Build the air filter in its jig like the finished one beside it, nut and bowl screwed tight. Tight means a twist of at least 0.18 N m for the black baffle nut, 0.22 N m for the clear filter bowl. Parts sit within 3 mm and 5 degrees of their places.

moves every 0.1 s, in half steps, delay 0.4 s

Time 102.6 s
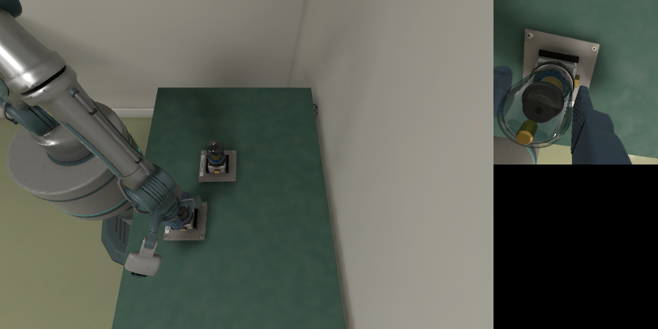C562 R453692303500600499509499400071e411548334

R511496525501392498500
R508496527500392500500
R501496531500392500500
R498496533503392499500
R490498531503392499500
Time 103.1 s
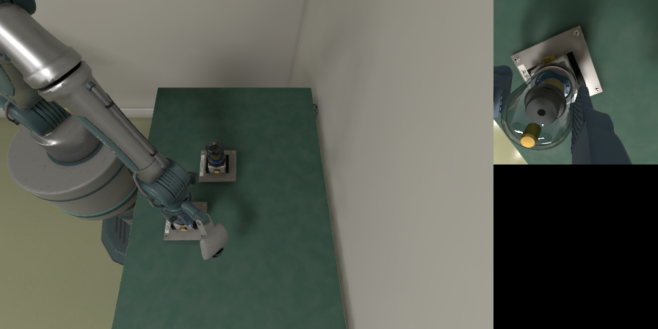C562 R460692308501600499589499455071e413549337

R483498527500392500500
R477498524500392500500
R475498520502392501500
R472498514502392501500
R468498508500392500500
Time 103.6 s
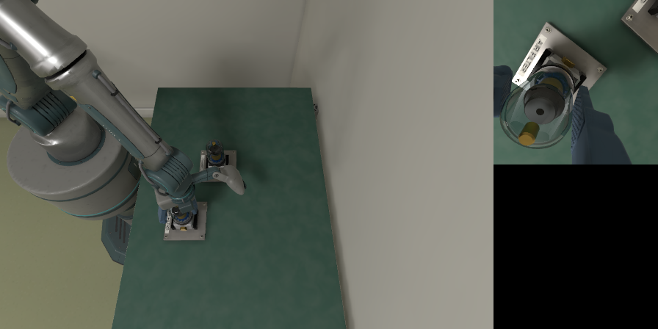C562 R459692316501600500585499553071e413547341

R467498502500392500500
R470498497500392500500
R473498492499392502500
R473498487499396502500
R479500484501410503500
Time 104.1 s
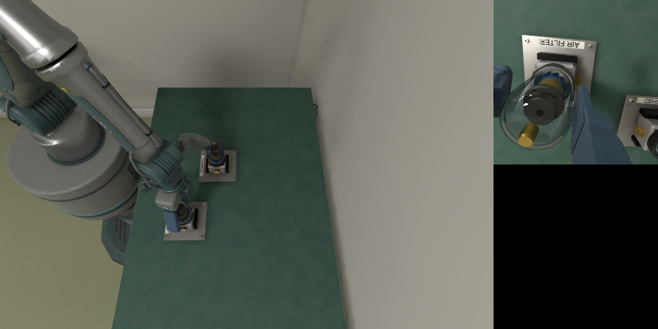C562 R452692319500600500500500600071e409545342

R488500484499430502500
R496500491499460502500
hold
hold
hold
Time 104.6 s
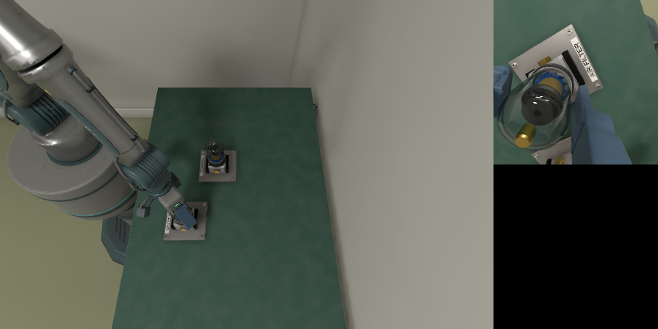C562 R446692316499600501420499560071e407545340

R497496501
hold
hold
R498496503
hold
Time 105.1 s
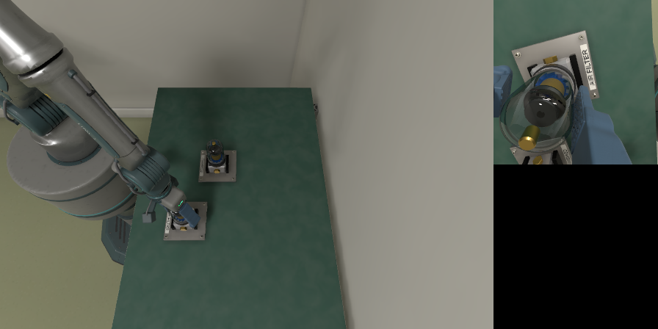C562 R446692315499600500414499551071e407545340

hold
hold
R498498499501500498483
R500498500501506498500
R504498505500528500500
R508498511500554500500
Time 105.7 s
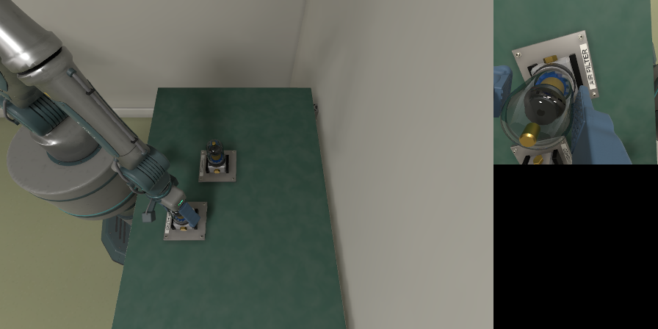C562 R446692315499600500414499551071e407545340

R511498518500580500500
R516498516500598500492
R520496513500606500500
R522496510501608498500
R523496504501608498504
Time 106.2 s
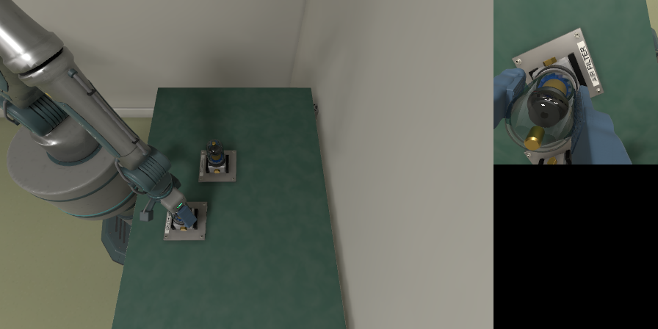C562 R448692316499600501432499573058e408545340

R523496499501608498500
R521498496499608497500
R519498490499608497500
R515498485499608497500
R511498481499608497500
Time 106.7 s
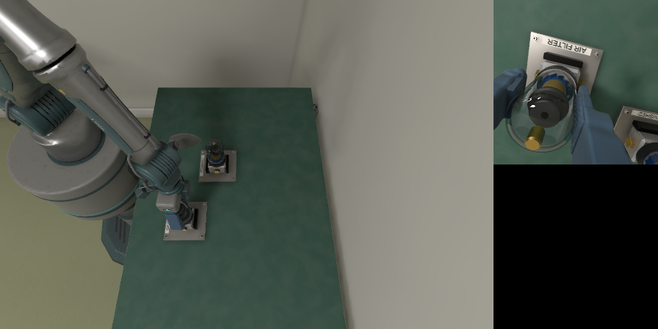C562 R454692318499600501524499597058e411546341

R504498477498608499500
R499496474498608499500
R494496474498608499500
R488496473498608499500
R482496474497608501500
